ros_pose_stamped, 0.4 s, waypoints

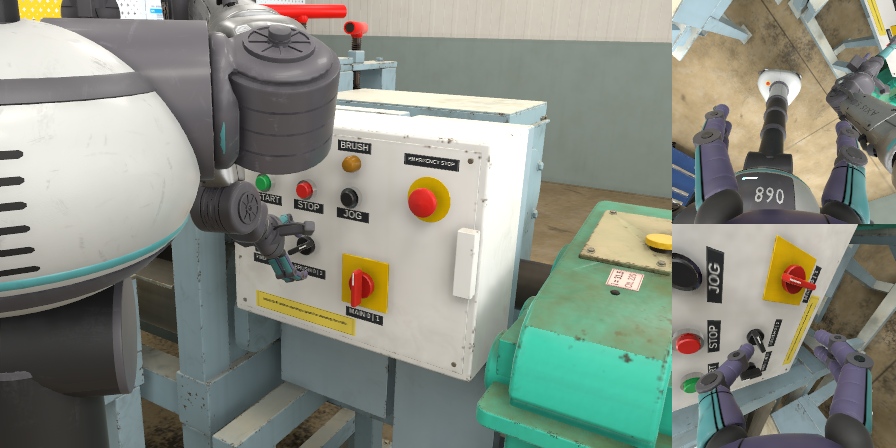R 353 -250 984, 59 -57 -58, -65 10 -76, 50, tips 0 -31 96, 8 30 97, -8 30 97. L 275 -23 1219, 0 0 -100, 0 -100 0, 83, tips 0 50 96, 8 -49 97, -8 -49 97. Camera -440 -129 1280, 93 -21 -30, -21 -98 2
right_pose: {position: {x: 0.3526, y: -0.2499, z: 0.9844}, orientation: {x: -0.496, y: 0.736, z: -0.450, w: 0.095}}
right_gripper: {position: 0.0498}
right_thumb: {thumb_x: 0.0000, thumb_y: -0.0309, thumb_z: 0.0960}
right_index: {index_x: 0.0076, index_y: 0.0302, index_z: 0.0970}
right_middle: {middle_x: -0.0076, middle_y: 0.0302, middle_z: 0.0970}
left_pose: {position: {x: 0.2754, y: -0.0233, z: 1.2195}, orientation: {x: -1.000, y: -0.001, z: 0.000, w: 0.000}}
left_gripper: {position: 0.0832}
left_thumb: {thumb_x: 0.0000, thumb_y: 0.0500, thumb_z: 0.0960}
left_index: {index_x: 0.0076, index_y: -0.0493, index_z: 0.0967}
left_middle: {middle_x: -0.0076, middle_y: -0.0493, middle_z: 0.0967}

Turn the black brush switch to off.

right_pose: {position: {x: 0.3902, y: -0.2405, z: 0.9587}, orientation: {x: -0.517, y: 0.589, z: -0.620, w: 0.037}}
right_gripper: {position: 0.0502}
right_thumb: {thumb_x: 0.0000, thumb_y: -0.0312, thumb_z: 0.0956}
right_index: {index_x: 0.0076, index_y: 0.0304, index_z: 0.0970}
right_middle: {middle_x: -0.0076, middle_y: 0.0304, middle_z: 0.0970}
left_pose: {position: {x: 0.2754, y: -0.0234, z: 1.2197}, orientation: {x: -1.000, y: -0.001, z: 0.000, w: 0.000}}
